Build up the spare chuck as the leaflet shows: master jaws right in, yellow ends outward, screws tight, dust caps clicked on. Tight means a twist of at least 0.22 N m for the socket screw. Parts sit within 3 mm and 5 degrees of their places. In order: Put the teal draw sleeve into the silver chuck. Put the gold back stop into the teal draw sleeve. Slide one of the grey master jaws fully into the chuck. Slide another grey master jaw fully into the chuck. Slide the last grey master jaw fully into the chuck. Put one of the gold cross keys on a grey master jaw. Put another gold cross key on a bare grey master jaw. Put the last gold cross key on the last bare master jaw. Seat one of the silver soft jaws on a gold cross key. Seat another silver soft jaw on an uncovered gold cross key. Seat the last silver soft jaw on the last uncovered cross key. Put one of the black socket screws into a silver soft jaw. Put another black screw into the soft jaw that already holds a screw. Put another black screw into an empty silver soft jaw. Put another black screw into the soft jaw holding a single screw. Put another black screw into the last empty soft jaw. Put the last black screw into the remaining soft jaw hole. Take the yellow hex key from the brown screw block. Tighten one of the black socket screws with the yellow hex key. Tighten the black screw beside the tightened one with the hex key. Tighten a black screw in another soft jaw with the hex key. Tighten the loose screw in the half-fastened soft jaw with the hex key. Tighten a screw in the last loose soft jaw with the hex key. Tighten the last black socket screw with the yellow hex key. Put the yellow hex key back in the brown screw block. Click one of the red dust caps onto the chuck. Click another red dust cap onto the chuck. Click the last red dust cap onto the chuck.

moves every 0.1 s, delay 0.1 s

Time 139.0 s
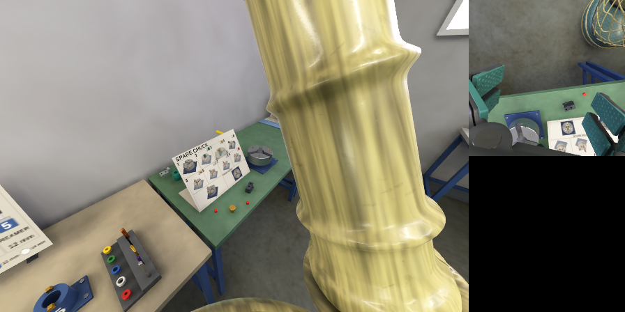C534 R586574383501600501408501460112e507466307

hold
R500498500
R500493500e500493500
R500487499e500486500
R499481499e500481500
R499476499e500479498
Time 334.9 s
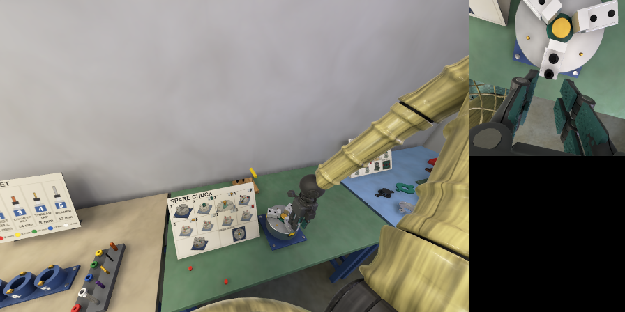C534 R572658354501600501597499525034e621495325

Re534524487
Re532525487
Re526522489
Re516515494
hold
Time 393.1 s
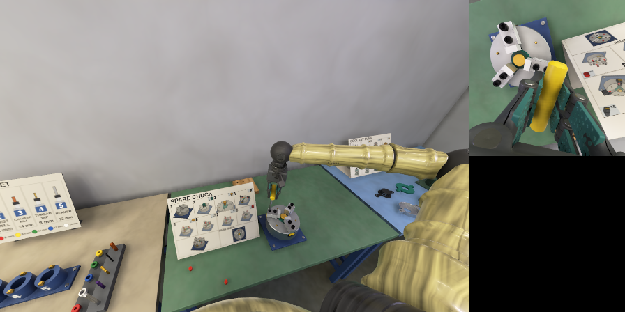C534 R548640382500600501408500538020e655564330

R500503498499553500500
R500503499499553500500e499504501
R500503499499553500500
R500503499499553501500
R500503498500553501500
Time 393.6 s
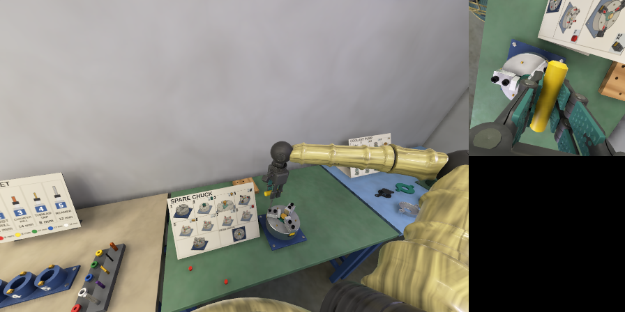C534 R548640381501600501480500598020e655565330

R499503498500552500500
R499503499499551500500
R499503499499551501500
R499503499499551501500
R498503499500550501500
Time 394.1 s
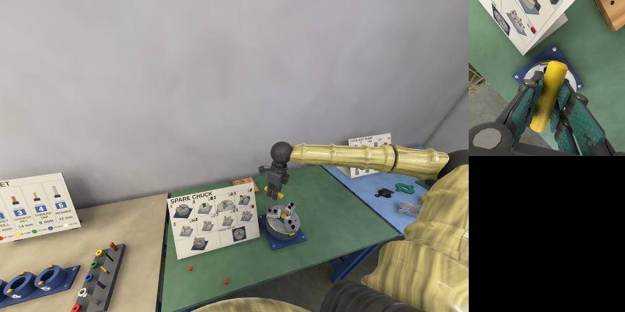C534 R548640381501600501569499572020e655565330

R498503499500551501500
R498503500500552501500
R498503500499552501500
R499501500499552500500e500503501
R499501500500552500500
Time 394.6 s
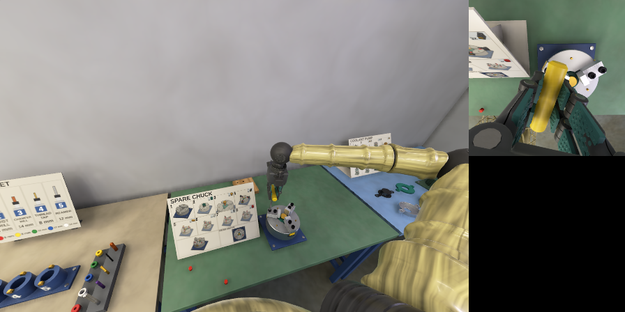C534 R548641381500600500600500495020e655564330

R499501500500552500500
R499500500500552500500
R499500500499553499500
R499500500499553500500
R499500500500552500500
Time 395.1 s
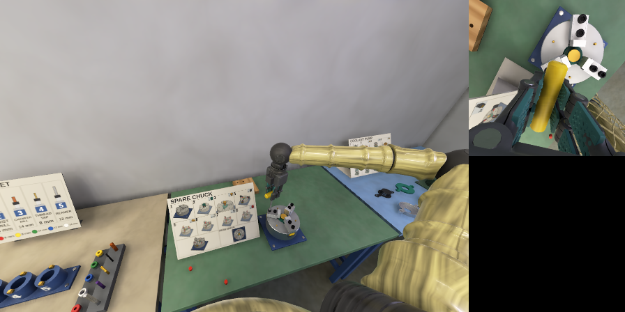C534 R547641381500600500542500409020e655565330

R499499500500545500500
R499497500
R499494500499501500500
R499493499500485500500
R499495499500468500500
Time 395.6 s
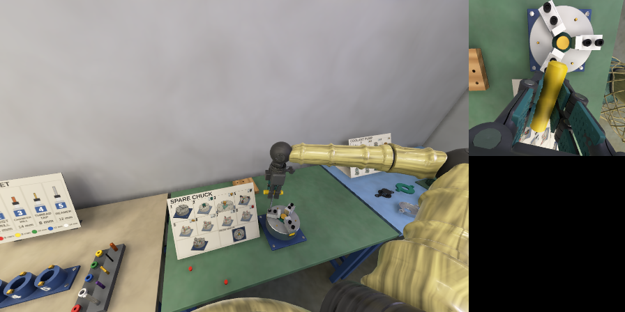C534 R547640381500600500499500400020e655564330

R499498498500455500500
R499500499500450500500
R499500499500449501500
R500499499500449501500e502504498
R500499498501449500500
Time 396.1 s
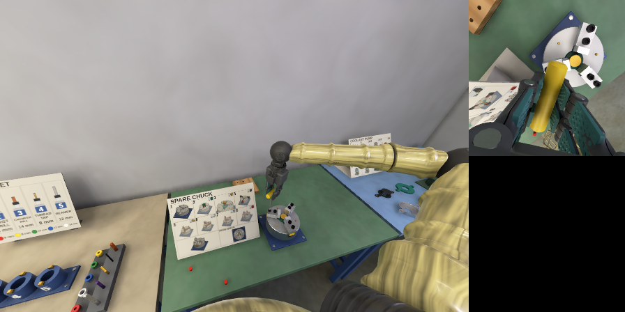C534 R547640381500600500569500427020e655564330

R500499499501449500500
R500500499500448500500
R500500500500448500500
R501499500500449500500
R501499500500449500500
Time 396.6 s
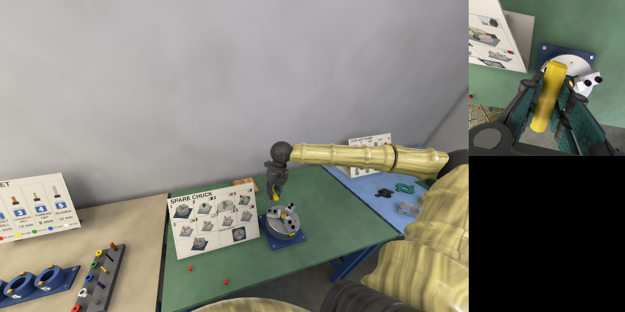C534 R548640381500600500597500525020e655564330

R500499499500448501500
R500499500500448501500
R500499500500449500500e499503501
R500500500500449500500
R499500500500448500500
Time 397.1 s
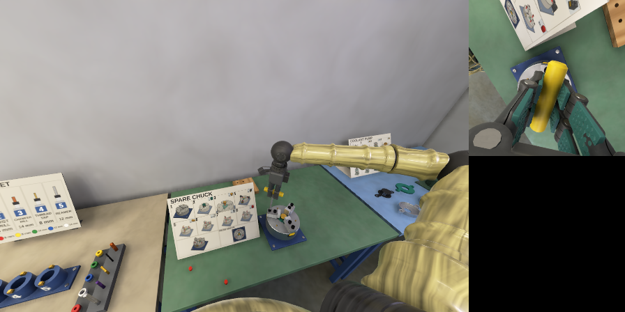C534 R548639381500600500535500594020e655565330

R499499501501448500500
R499499500501449500500
R500499500500449500500
R500499500500449500500
R499500500500448500500
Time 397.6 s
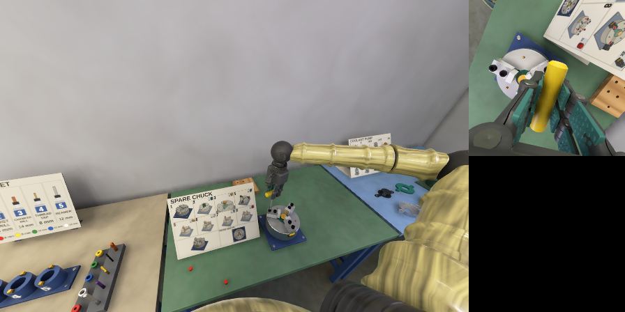C534 R548639381500600500451500587020e655565330

R498500500500448500500
R498499501500449500500
R499499500500449500500
R499499499500448500500
R498499499500448500500e500504501
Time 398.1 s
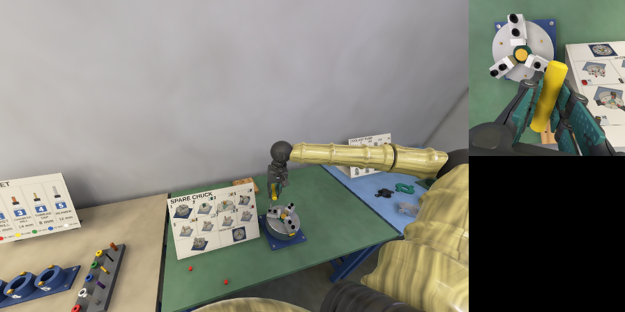C534 R548640382500600500400500499020e655564330

R498499500500451500500
R499500500500468500500
hold
R499499499500498500500
hold
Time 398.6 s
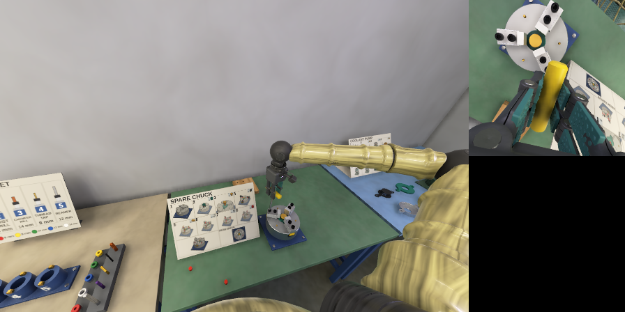C534 R547639382500600500417501445020e655565331

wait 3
R500499499
hold
R500499499
hold
hold
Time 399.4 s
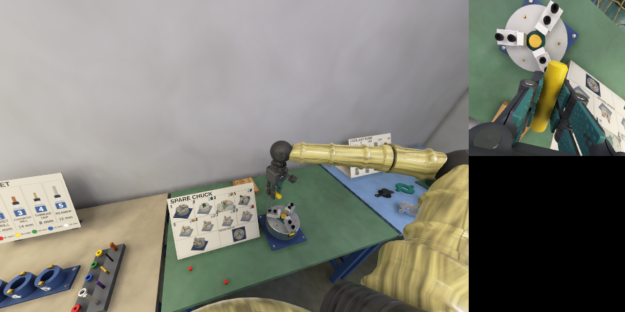C534 R548639382500600500417500444020e655565330

hold
R500501499
R500502499
R500503499
R499503500500501500500
R499503500500505500500
R500501499500512500500
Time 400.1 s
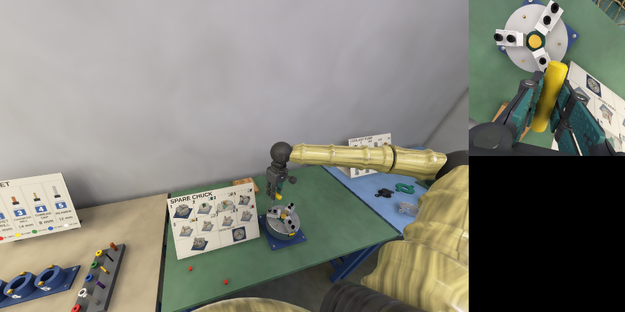C534 R548641382500600500417500445020e655565330

R500500499500527500500
R500499499500542500500
R500499499499550500500
R500499499499551500500
R500499499499551500500
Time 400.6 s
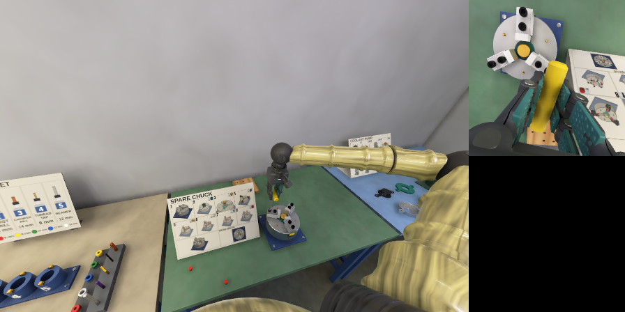C534 R548641381500600500400500500020e655566330

R500499499499552500500
R500499499500552500500
R500499499500551499500
R500499499500551499500
R500499499500552499500
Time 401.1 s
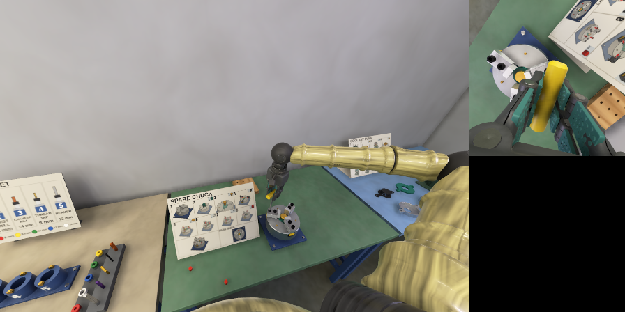C534 R548641381500600500443500582020e656565330

R500499498500552499500
R500499498500552499500
R499499499500552499500
R499499499499551499500e500502501
R499499499499551499500
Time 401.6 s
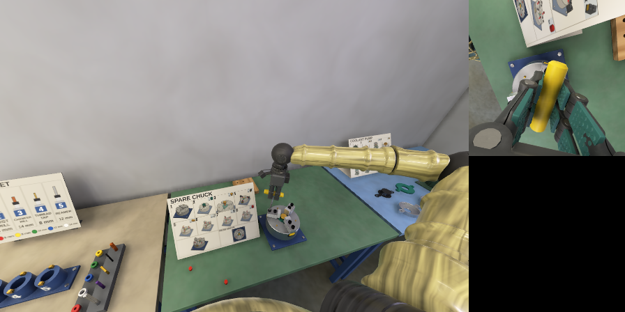C534 R548641381499600500536500593020e656565329

R499500499500552499500
R499499499500552499500
R499499499500552499500
R499499499499552499500
R499499499499551499500
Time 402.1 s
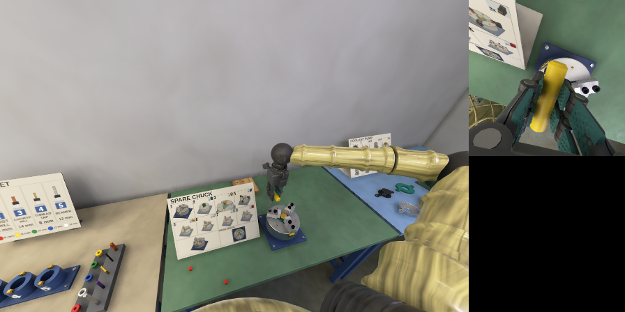C534 R548641381500600500597500523020e656565330

R499499500500551499500
R499499500500552499500
R499499500499552499500
R499499500499552499500
R499499500500552499500e500502501
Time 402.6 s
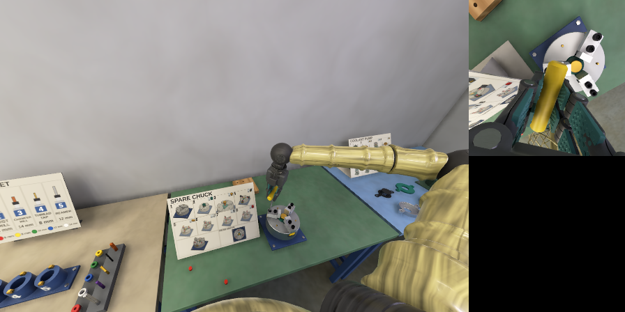C534 R548641381500600500574500433020e655564330

R499499500500551500500
R499499500500551500500
R499498500499535500500
R499495500499510500500
R499493499500494500500
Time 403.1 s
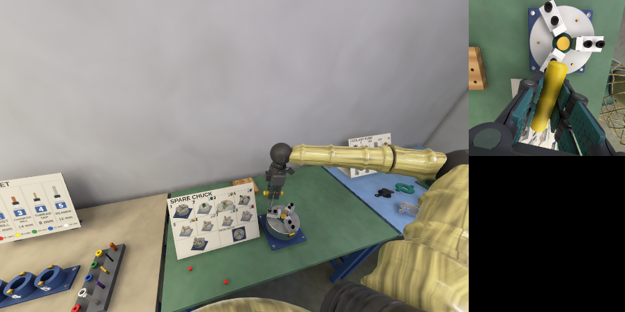C534 R547641381500600500496500400020e655565330

R499494498500477500500
R499498498500460500500
R499500499500451500500
R499500499501449501500
R500499499501449501500
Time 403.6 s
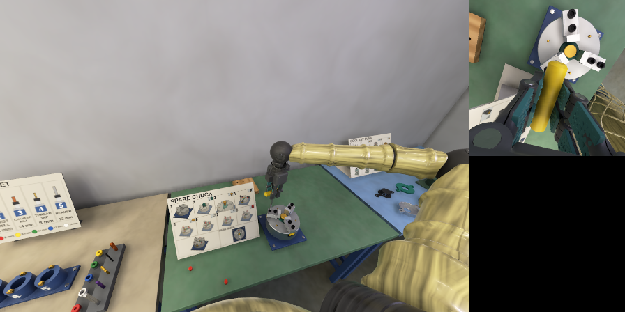C534 R547640381501600500546499411020e655564330

R500498498500449500500
R500499499500449500500
R500499500500449500500
R500499500500449500500
R500499499500449501500e501505499
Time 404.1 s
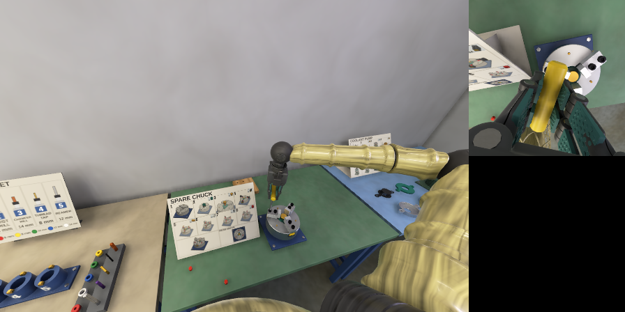C534 R548640381500600500599500487020e655564330

R500500499500448501500
R501500499501448500500
R500499500501449500500
R500499500500449500500
R500499500500448500500
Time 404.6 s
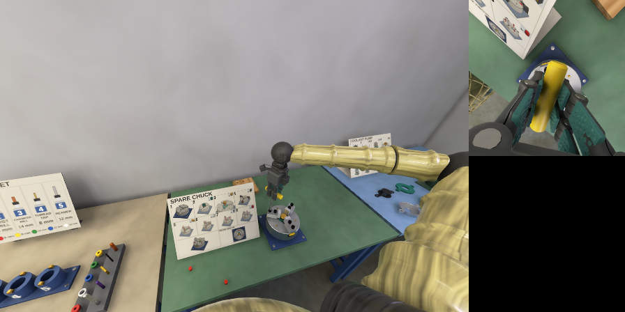C534 R548640380500600500567500574020e656566329

R500499500500448500500
R500499501500449500500
R500500501500449500500
R499500500500448500500
R499499500500448500500
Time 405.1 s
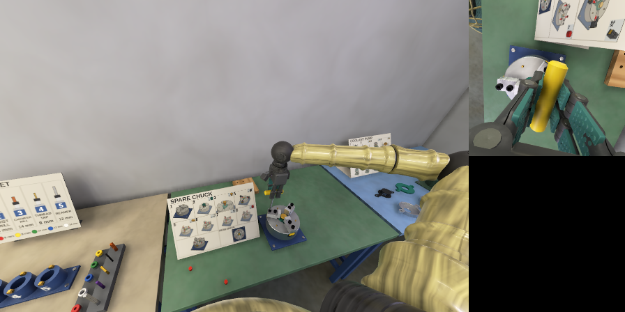C534 R548640381500600500477500597020e656565329

R499499500500449501500
R499499500500449501500
R499499500500448500500
R498499500501448500500e498502502
R498499500501449500500
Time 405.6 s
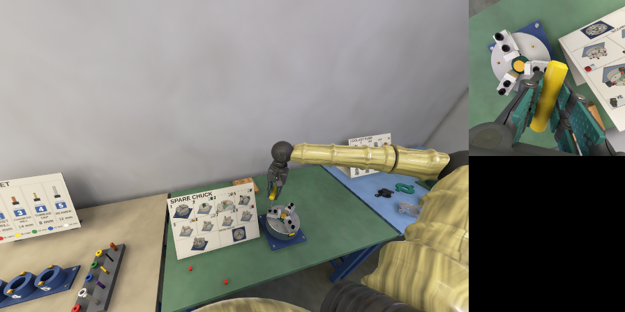C534 R548640381500600500411500545020e655565330

R499499500500449500500
R499499500500448500500
R498499499500458500500
R499499499500479500500
R499499499500494500500
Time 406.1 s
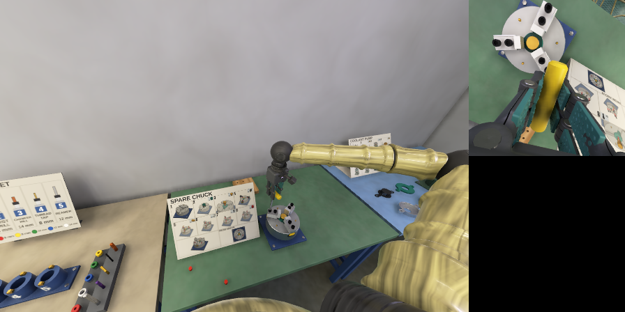C534 R548640381500600500414500448020e655565330

hold
hold
R500500500
R500501499500501500500
R500503499
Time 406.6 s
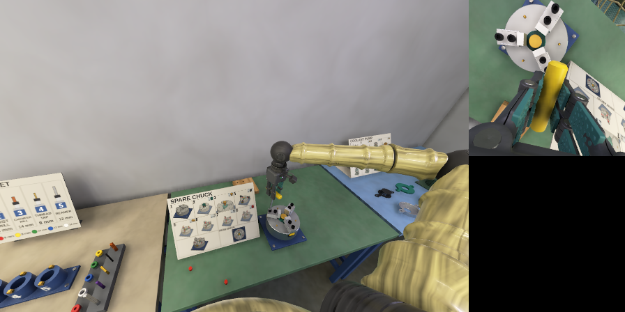C534 R548640382500600500417500444020e655565330

R499504499
R499503500500503500500
R499501499500507500500
R500500499500518500500
R500499499500535500500
